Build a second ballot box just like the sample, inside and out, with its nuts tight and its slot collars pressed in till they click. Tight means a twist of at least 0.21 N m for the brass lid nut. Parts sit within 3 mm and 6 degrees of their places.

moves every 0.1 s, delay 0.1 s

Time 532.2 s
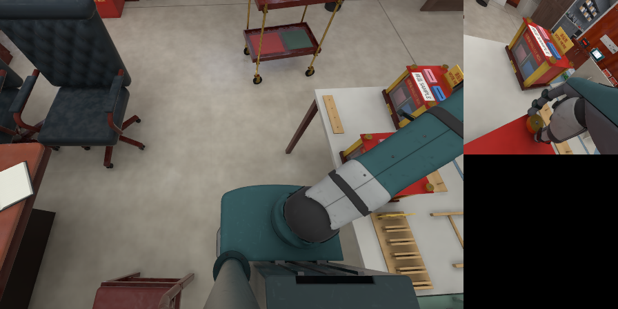C566 R675678353501600499584500554002t501535625i529559625m506545569e601562302 E500566

Rt513509499m500500501
Rt513509498i494489496
Rt514510497i494489495
Rt514511496i493489494
Rt515513496i493489495
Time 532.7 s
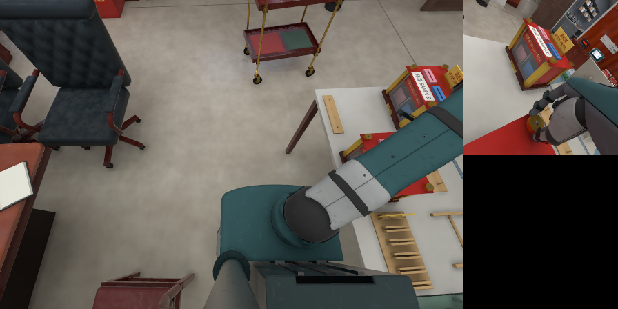C566 R675678353501600499584500555005t503533624i525560625m506545570e601562302 E500566

Rt516514496i494488495
Rm500500501
Rt517515496i498486496
Rt513499501i496502500
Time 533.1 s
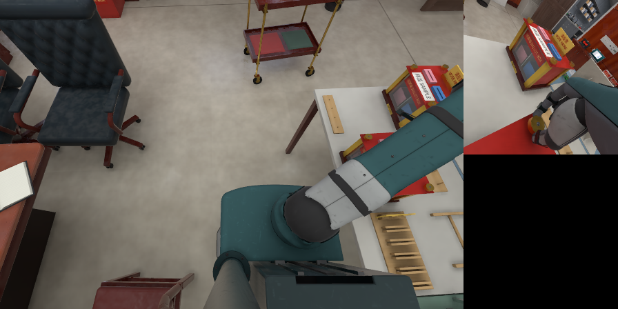C566 R675678353501600499584500555009t504530624i519563625m506545570e601562302 E500566

Rt513496501i496505500
Rt510495500i497506499
Rt499496500i502504500
Rt491500500i509501500
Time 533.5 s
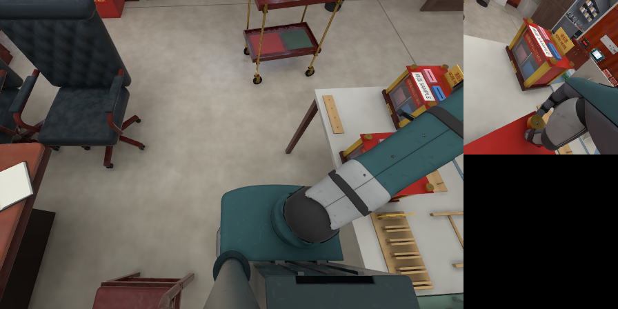C566 R675678353501600499584500555016t516526624i515568625m506545571e601562302 E500566

Rt485504500i514496500
Rt485508500i514493500
Rt493509500i507492500
Rt503512499i498489498
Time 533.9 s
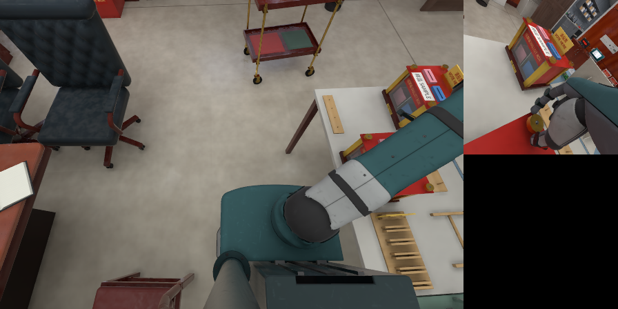C566 R675678353501600499584500555010t500530625i531564625m506545571e601562302 E500566

Rt511514498i493485496
Rt511514497i492486495
Rt513509499i494489497
Rt513509498i494489496
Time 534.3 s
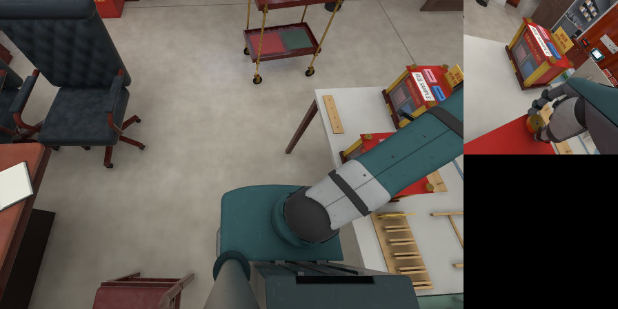C566 R675678353501600499584500554002t502535624i528559625m506545571e601562302 E500566

Ri494489495
Rt514511497i493489495
Rt515512496i493489495
Ri493489495
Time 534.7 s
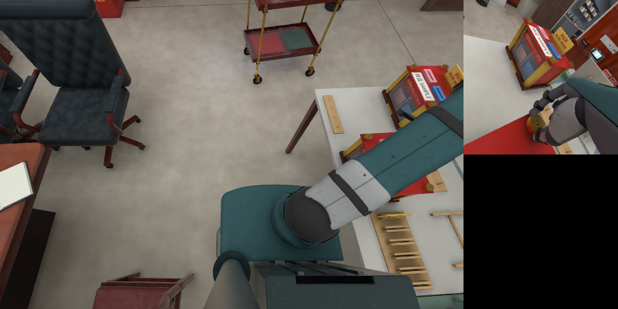C566 R675678353501600499584500555005t504533624i525560625m506545571e601562302 E500566

Rt516514495i494488495
hold
hold
Rt512510498i498491497
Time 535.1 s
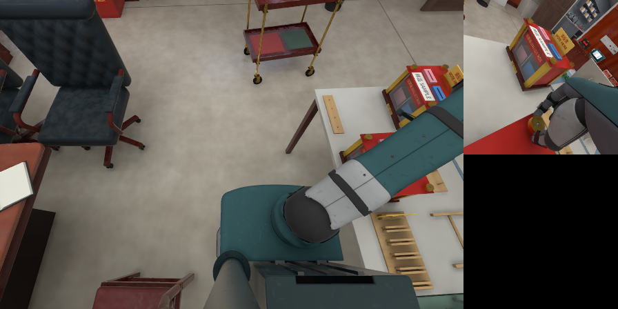C566 R675678353501600499584500555009t504530623i518563625m506545571e601562302 E500566

Rt512501500i497500499
Rt512495501i497506500
Ri499505500
hold
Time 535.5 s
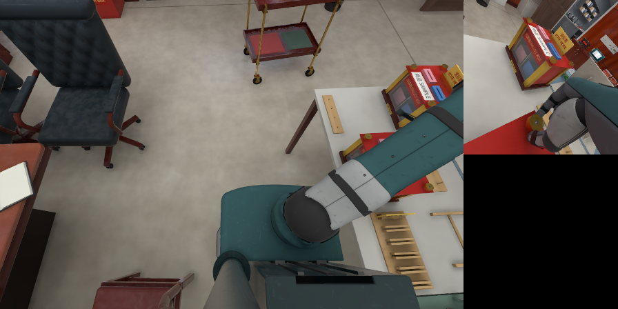C566 R675678353501600499584500555015t515526624i515568625m506545571e601562302 E500566

Rt500499500i501501500
hold
Ri499500500
Ri499500500m500500501
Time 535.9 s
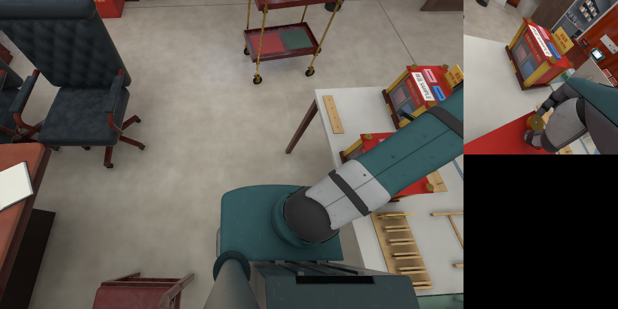C566 R675678353501600499584500555017t516525624i515569625m506545571e601562302 E500566

Rt499499500m500499503
Ri501500500m500499503
R500496500t499493500i500507500
R500488500i500507500m500500501
